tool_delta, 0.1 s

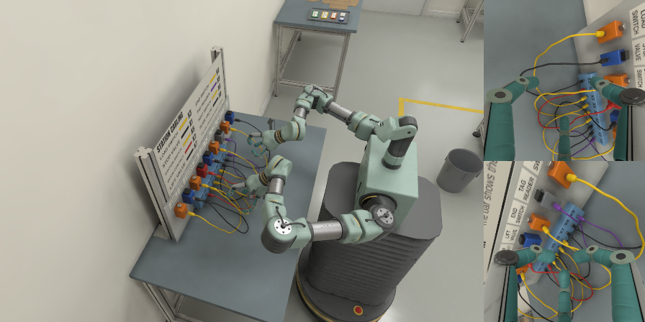R 9 1088 1055, -75 62 24, 59 79 -19, 30, tips 0 -23 133, 20 12 133, -19 11 133. L -45 1100 776, -64 77 -2, -77 -64 -2, 89, tips 0 53 147, 45 -26 147, -46 -26 147. Base. Camera 1299, -3 75 67, 100 3 0

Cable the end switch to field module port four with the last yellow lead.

R525521443483500500538t500478512i518510512m481511512 L500500500t500500500i500500500m500500500 B500500500
